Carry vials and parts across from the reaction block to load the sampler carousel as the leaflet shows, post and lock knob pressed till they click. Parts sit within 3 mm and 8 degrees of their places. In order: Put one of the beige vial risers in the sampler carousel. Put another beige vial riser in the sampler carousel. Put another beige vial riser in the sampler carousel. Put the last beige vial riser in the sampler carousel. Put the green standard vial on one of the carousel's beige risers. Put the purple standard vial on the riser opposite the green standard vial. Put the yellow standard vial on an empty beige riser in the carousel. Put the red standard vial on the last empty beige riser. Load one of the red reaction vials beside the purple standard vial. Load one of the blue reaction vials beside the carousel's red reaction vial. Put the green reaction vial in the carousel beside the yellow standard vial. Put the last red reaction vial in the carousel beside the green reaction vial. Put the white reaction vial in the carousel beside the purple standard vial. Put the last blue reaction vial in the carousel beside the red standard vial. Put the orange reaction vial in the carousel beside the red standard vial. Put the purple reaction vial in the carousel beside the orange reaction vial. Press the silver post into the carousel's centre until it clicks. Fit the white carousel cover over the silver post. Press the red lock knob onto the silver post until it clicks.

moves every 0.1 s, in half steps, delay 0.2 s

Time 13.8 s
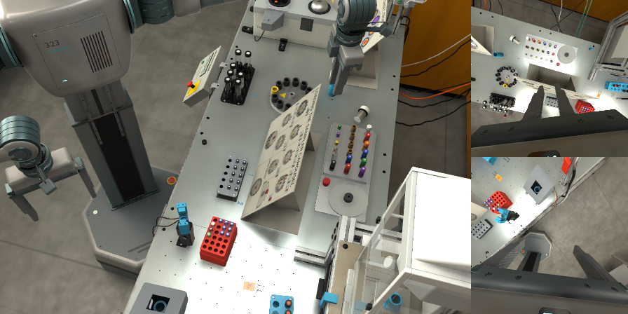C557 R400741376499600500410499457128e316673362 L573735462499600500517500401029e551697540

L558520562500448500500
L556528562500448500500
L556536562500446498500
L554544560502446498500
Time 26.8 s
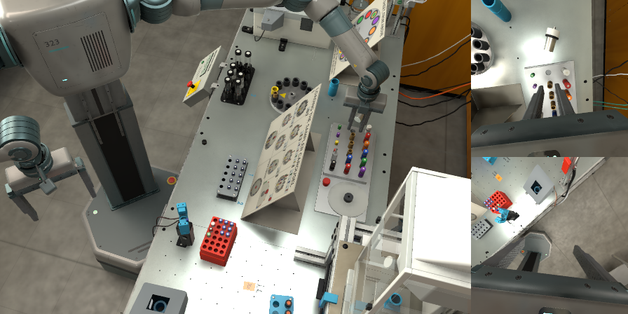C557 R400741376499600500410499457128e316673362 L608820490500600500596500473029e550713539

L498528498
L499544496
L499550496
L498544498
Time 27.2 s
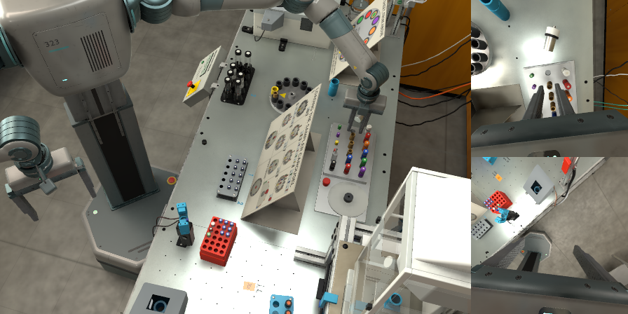C557 R400741377499600500410499457128e316673362 L608822490500600500596500473029e551713538

L498532502
L498518502
hold
hold
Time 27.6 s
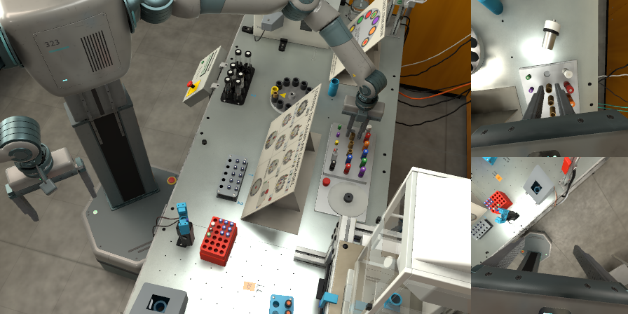C557 R401741376499600500410499457128e316673362 L609829489500600500596500473029e551717535

L498498502500500500471
hold
hold
hold
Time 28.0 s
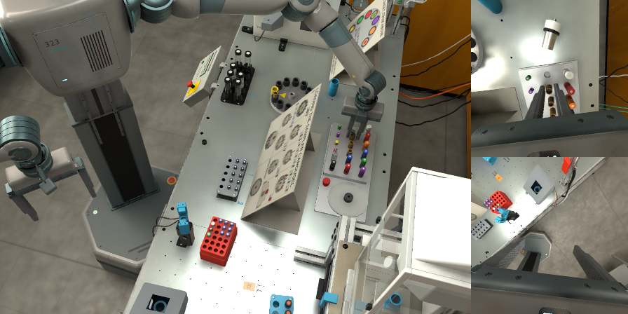C557 R400741377499600500410499457128e316673362 L609830490500600500596500473015e551718534

L498496500
L498484500
L496466501
L496438501
L495414505
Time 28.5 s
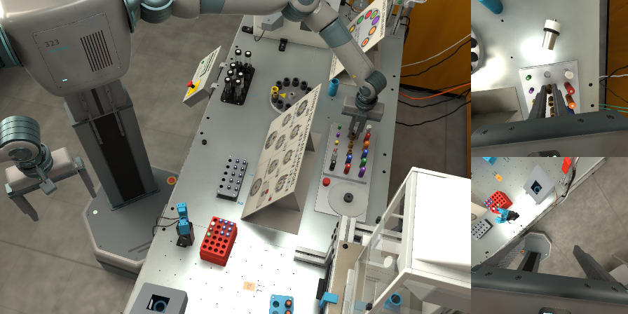C557 R400741376499600500410499457128e316673362 L609830489499600500596501473015e551718534

L492390511
L485376522
L468376542
L449386564
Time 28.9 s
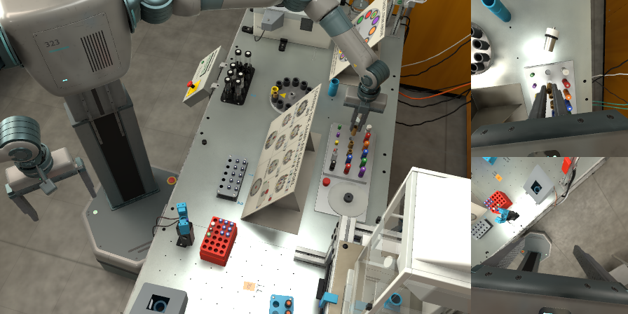C557 R400741376499600500410499457128e316673362 L608819490500600500596500473015e550713540

L424408586
L402430600
L387456604e436456631
L376476598
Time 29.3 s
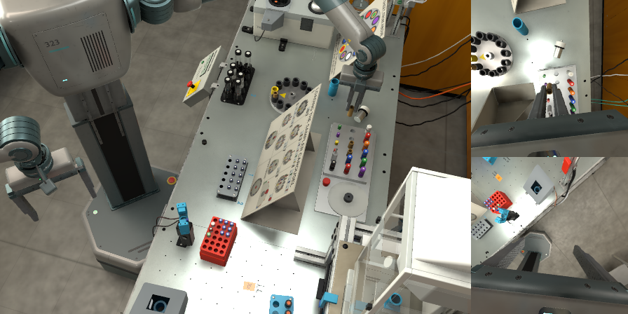C557 R400741376499600500410499457128e316673362 L601801500501600500596500473015e546704555

L367502589
L360526580
L364550568
L375566558e461482547
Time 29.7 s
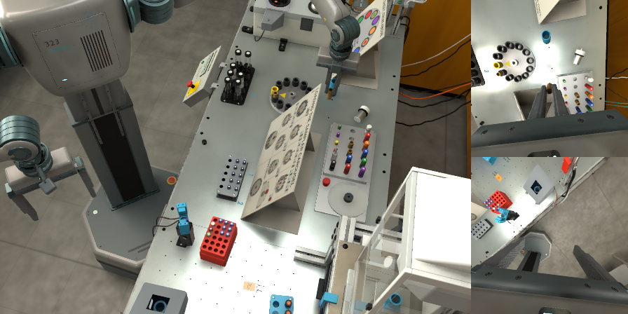C557 R400741377499600500410499457128e316673362 L583797514501600500596499473015e536697575

L402572541
L429572529
L460558515
L479542509
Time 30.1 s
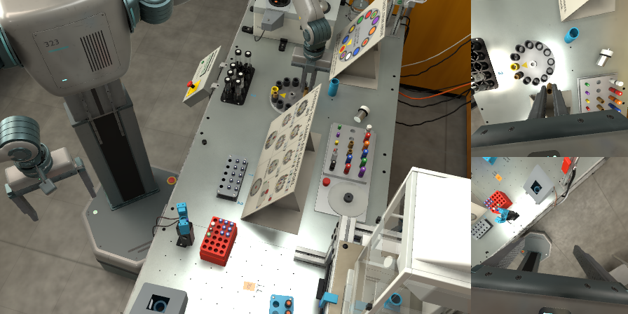C557 R400741376499600500410499457128e316673362 L565807523500600500596500473015e529693584

L490524503
L494510501
hold
hold
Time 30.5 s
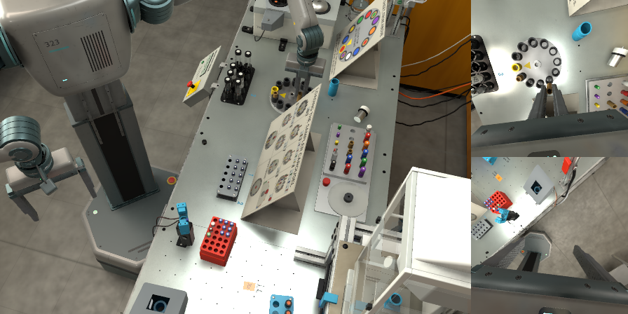C557 R401741376499600500410499457128e316673362 L562814524499600500596501473015e530694583

hold
hold
L497512504
L497526506
L497536508
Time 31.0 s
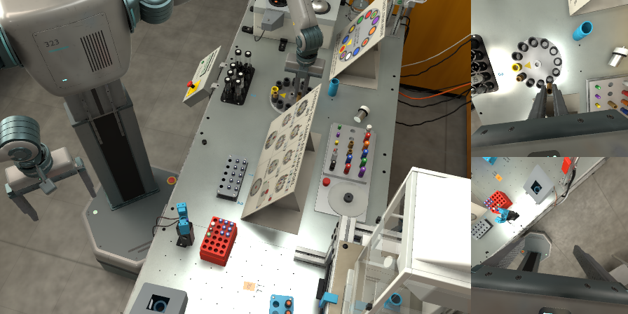C557 R400741376499600500410499457128e316673362 L562814524500600500596500473015e530694583

L499536506
L499532504
L498530502
L498532502
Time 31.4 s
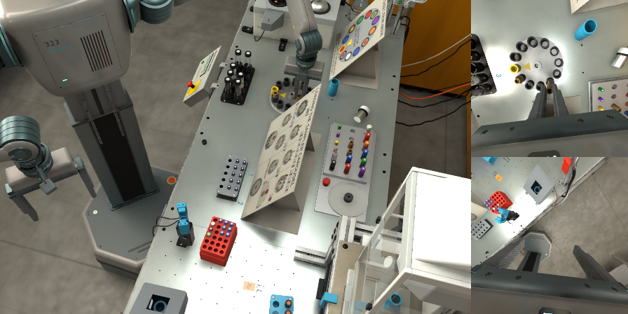C557 R400741376499600500410499457128e316673362 L562819525499600500596501473015e531695581

L498536502
L496534501
L496528501
L496516501
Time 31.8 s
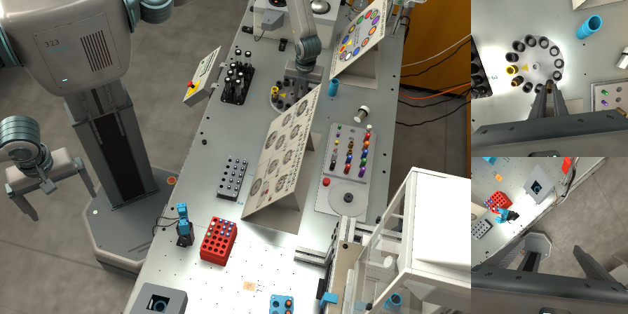C557 R400741376499600500410499457128e316673362 L562824525500600500596500473015e534696578

hold
hold
hold
L496498501500500500515
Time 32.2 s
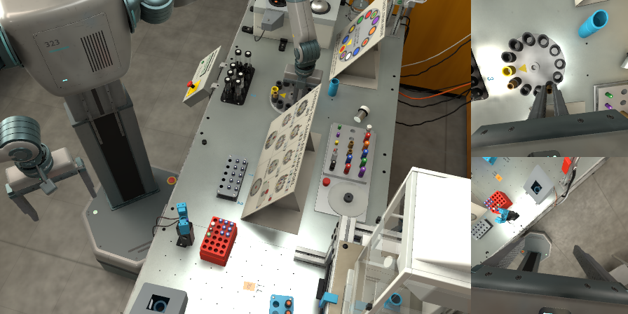C557 R401741376499600500410499457128e316673362 L562828525500600500596500473015e535697576

L496498501500500500514
hold
L498498500
L498496500
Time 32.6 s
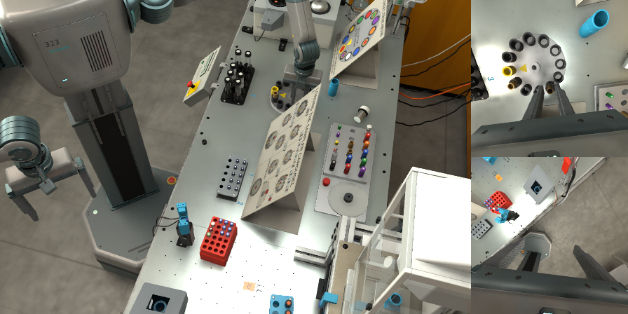C557 R400741376499600500410499457128e316673362 L562828525500600500596500473029e535697576

L498482500
L500464500e485496522
L510432497
L523408491
L545394482
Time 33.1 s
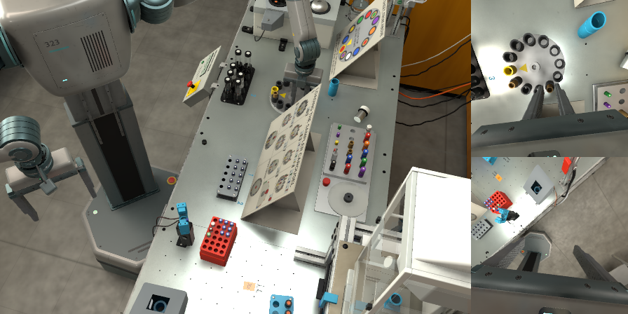C557 R401741376499600500410499457128e316673362 L562826525500600500596500473029e534697577

L567394471
L589406458
L602422445
L613440429
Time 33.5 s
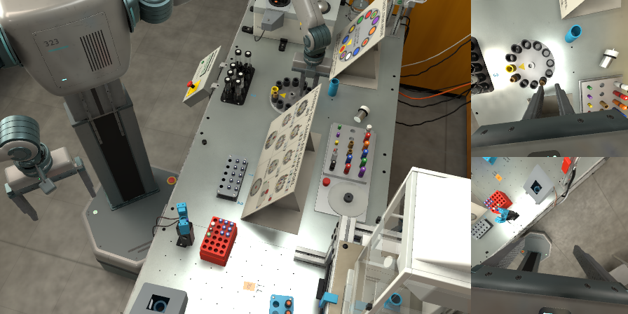C557 R400741377499600500410499457128e316673362 L568812523500600500596500473029e531695582

L614456417
L608474402
L597492392
L585512382
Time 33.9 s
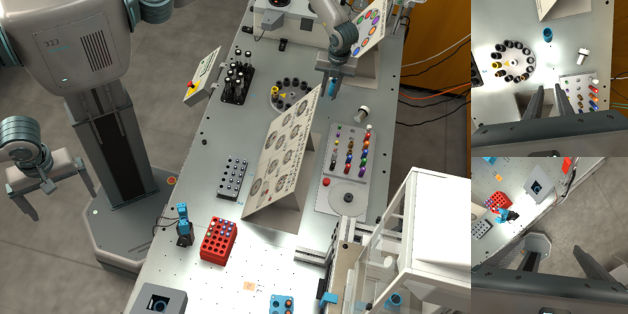C557 R401741376499600500410499457128e316673362 L587802512499600500596501473029e537697574

L573530379
L560552385
L548570398
L533576422e527546389
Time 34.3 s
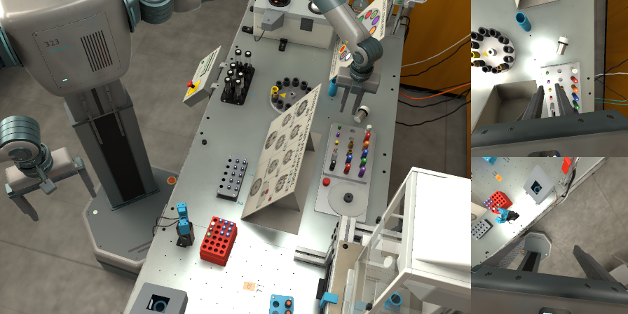C557 R400741376499600500410499457128e316673362 L600803494499600500596501473029e546704555

L519572446
L510556471
L504538488
L500522498
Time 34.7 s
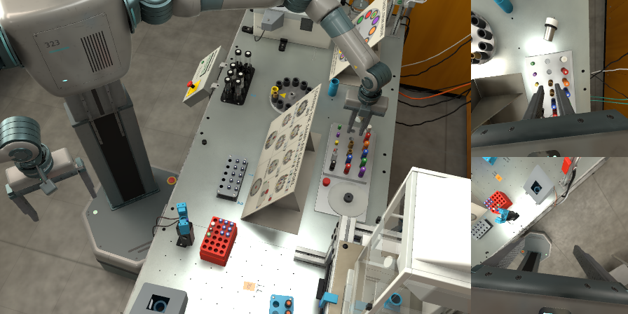C557 R401741376499600500410499457128e316673362 L606815481499600500596501473029e551711538

hold
hold
hold
hold
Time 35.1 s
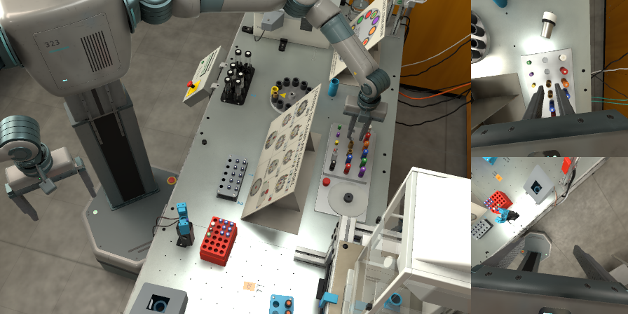C557 R400741377499600500410499457128e316673362 L606819480499600500596501473029e551714534

hold
L494514501
L492532501
L492548501
L494552499
